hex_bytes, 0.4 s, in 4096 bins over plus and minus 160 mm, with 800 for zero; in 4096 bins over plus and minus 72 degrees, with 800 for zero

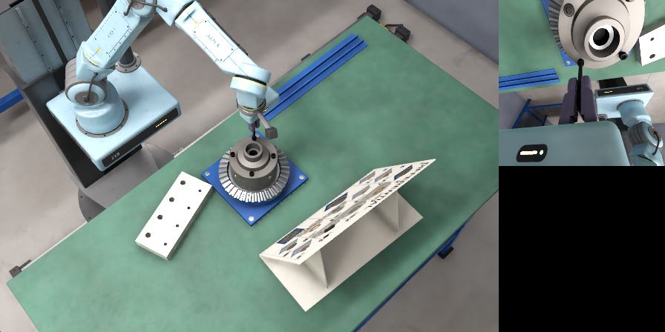R -38 1261 835, 0 100 0, -73 0 -69, 5. Base. Camera 1453, -3 87 49, 100 4 0

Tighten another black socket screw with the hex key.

7F08138018067FDB3BFFF800800800
